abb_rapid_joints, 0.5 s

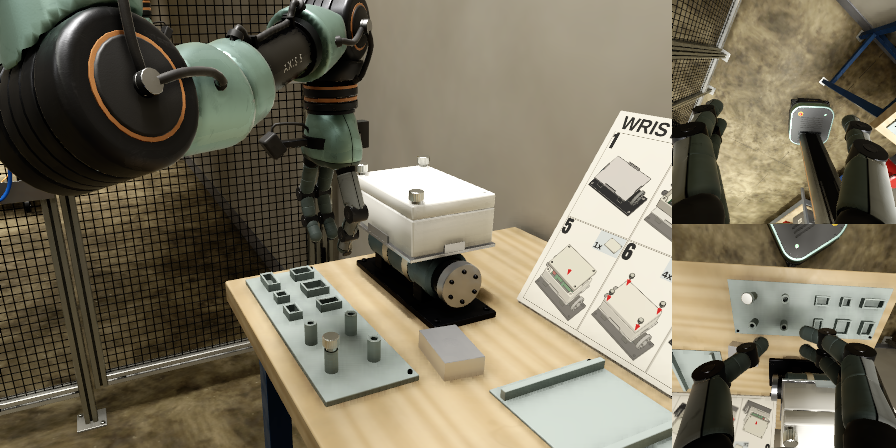R joints -15 20 119 19 -103 -54, 335 -305 140, 0 -1 -100, 44 90 -1, 34, tips 0 -26 145, 12 25 146, -12 25 146. L joints 28 9 87 9 -115 89, 547 297 242, 0 0 -100, 0 -100 0, 126, tips 0 75 145, 12 -74 147, -12 -74 147. Torso joints 932. Base. Camera -179 -666 384, 77 54 -34, 57 -82 -1
T_ROB_R: MoveAbsJ [-14.9,19.7,119.1,19.0,-102.6,-54.5], vmax, fine, tool0;
T_ROB_R: g_MoveTo 33.7;
T_ROB_R: Set_thumb [0.0,-26.0,145.0];
T_ROB_R: Set_index [11.5,24.7,145.9];
T_ROB_R: Set_middle [-11.5,25.0,146.4];
T_ROB_L: MoveAbsJ [28.3,9.4,87.0,9.2,-115.2,89.5], vmax, fine, tool0;
T_ROB_L: g_MoveTo 126.1;
T_ROB_L: Set_thumb [0.0,75.1,145.4];
T_ROB_L: Set_index [11.5,-74.1,146.5];
T_ROB_L: Set_middle [-11.5,-74.1,146.5];
Set_torso [932.0];
Set_base [0.0,0.0,0.0];

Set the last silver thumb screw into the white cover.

T_ROB_R: MoveAbsJ [-26.1,30.9,119.8,27.3,-90.0,-102.0], vmax, fine, tool0;
T_ROB_R: g_MoveTo 33.5;
T_ROB_R: Set_thumb [0.0,-25.8,145.0];
T_ROB_R: Set_index [11.5,25.5,145.9];
T_ROB_R: Set_middle [-11.5,25.7,146.3];
T_ROB_L: MoveAbsJ [28.4,9.4,86.9,9.2,-115.2,89.5], vmax, fine, tool0;
Set_base [0.1,0.1,0.0];
